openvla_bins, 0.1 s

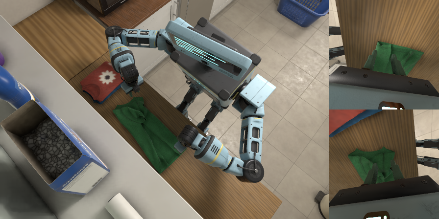R -171 -95 1256, -2 39 92, 78 -57 26, 36. L 97 193 1155, -2 39 92, -72 63 -29, 40. Base. Camera 2134, 2 -39 -92

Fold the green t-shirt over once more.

129 128 128 128 128 128 77 127 127 129 128 123 117 92 128 128 128
